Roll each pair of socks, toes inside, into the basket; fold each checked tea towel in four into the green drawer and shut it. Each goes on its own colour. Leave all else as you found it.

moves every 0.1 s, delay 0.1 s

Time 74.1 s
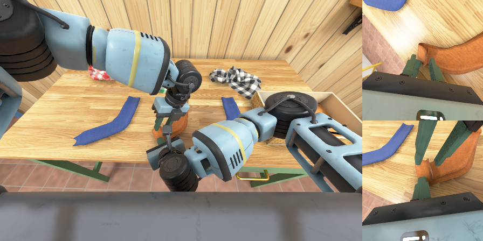C555 R481607303464562570589500545000e569562298 L482599311462590480580543541035e438517298 E500555

L496497498508500485500
L496497498508500485500
L496499498508500485500
L496501498507500484503
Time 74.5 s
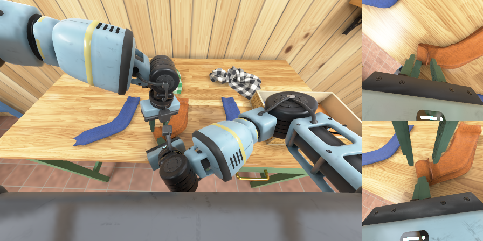C555 R481607303464562570589500545000e569562298 L480598310484598492588518545040e421513295 E500555

L497502498507500484500
L497502499508499485500
L496501499508500485500
L495501498507500485500e466506484
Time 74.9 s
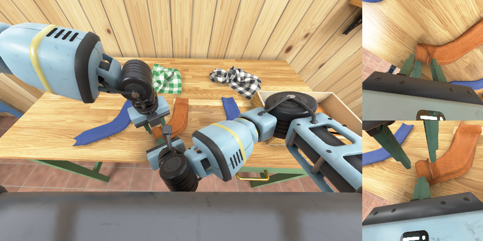C555 R481607303464562570589500545000e569562298 L479598309507600504588492546043e406514290 E500555

Re499497500 L495501498508500484500
L496501498508500484503
L496500497508500485500
L495501497507500487500
